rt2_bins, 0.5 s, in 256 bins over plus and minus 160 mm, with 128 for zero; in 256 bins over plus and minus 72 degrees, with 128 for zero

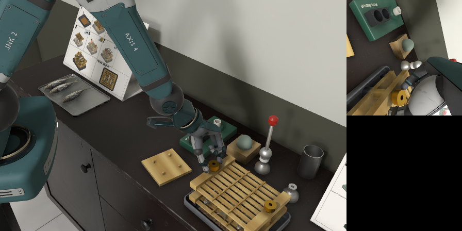R 544 -3 965, 18 -43 -88, 79 59 -13, 24, tips 15 20 124, 16 73 126, 7 44 74. Base. Camera 343 -625 1597, 12 79 -60, 99 -15 1

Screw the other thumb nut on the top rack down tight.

0 126 128 127 102 109 156 192 128 128 128 128 128 128 128 128 128 128 128 128
